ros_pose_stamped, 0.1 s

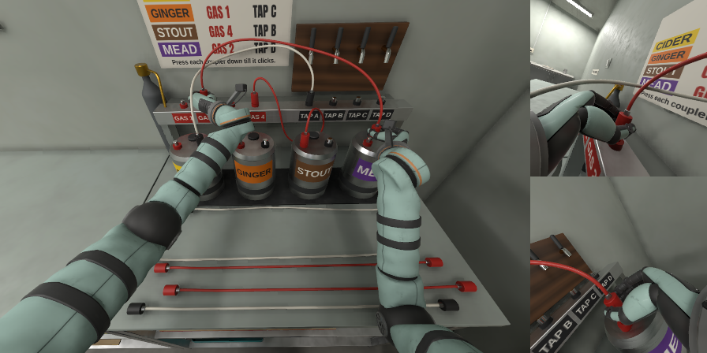R 671 -313 243, 94 26 -23, 26 -97 -3, 17, tips 14 23 105, 18 51 106, 3 53 105. L 811 167 283, 96 14 -24, 7 -96 -29, 13, tips 22 -28 104, 16 -55 106, 4 -53 105. Base. Head 0 32. Camera 216 -20 532, 70 1 -71, 0 -100 -2
right_pose: {position: {x: 0.6709, y: -0.3131, z: 0.2434}, orientation: {x: -0.779, y: -0.094, z: -0.613, w: 0.092}}
right_gripper: {position: 0.0165}
right_thumb: {thumb_x: 0.0137, thumb_y: 0.0228, thumb_z: 0.1046}
right_index: {index_x: 0.0183, index_y: 0.0512, index_z: 0.1059}
right_middle: {middle_x: 0.0034, middle_y: 0.0527, middle_z: 0.1045}
left_pose: {position: {x: 0.8107, y: 0.1670, z: 0.2828}, orientation: {x: -0.784, y: 0.061, z: -0.603, w: 0.136}}
left_gripper: {position: 0.0130}
left_thumb: {thumb_x: 0.0223, thumb_y: -0.0282, thumb_z: 0.1037}
left_index: {index_x: 0.0165, index_y: -0.0548, index_z: 0.1056}
left_middle: {middle_x: 0.0037, middle_y: -0.0528, middle_z: 0.1052}
base: {forward: 0.0000, left: 0.0000, turn_left: 0.000}
head: {pan: -0.001, tilt: 0.557}

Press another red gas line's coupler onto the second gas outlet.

right_pose: {position: {x: 0.6709, y: -0.3133, z: 0.2436}, orientation: {x: -0.779, y: -0.093, z: -0.613, w: 0.092}}
right_gripper: {position: 0.0014}
right_thumb: {thumb_x: 0.0151, thumb_y: 0.0408, thumb_z: 0.0990}
right_index: {index_x: 0.0171, index_y: 0.0383, index_z: 0.1017}
right_middle: {middle_x: 0.0041, middle_y: 0.0482, middle_z: 0.1031}
left_pose: {position: {x: 0.8109, y: 0.1654, z: 0.2827}, orientation: {x: -0.784, y: 0.061, z: -0.603, w: 0.137}}
left_gripper: {position: 0.0002}
left_thumb: {thumb_x: 0.0199, thumb_y: -0.0417, thumb_z: 0.0990}
left_index: {index_x: 0.0166, index_y: -0.0432, index_z: 0.1019}
left_middle: {middle_x: 0.0038, middle_y: -0.0487, middle_z: 0.1038}
